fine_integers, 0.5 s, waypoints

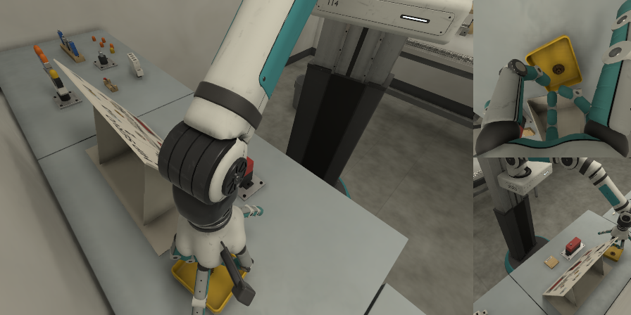R 746 37 904, 0 0 -100, 17 -99 0, 21, tips 0 -18 132, 113 -36 129, 11 15 133, -11 15 133, -112 -36 129. Base. Camera 862 157 1334, -57 -39 -73, -59 81 3
74559,3675,90440,31278,2602,-4,2139,0,-1840,13210,11253,-3622,12948,1102,1525,13252,-1114,1523,13269,-11237,-3641,12927,0,0,0

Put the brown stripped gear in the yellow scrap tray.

73059,6290,92410,31283,2601,-46,5073,0,-3413,13585,11165,-3594,12947,2053,2767,13538,-2068,2763,13555,-11201,-3674,12971,6,1,0
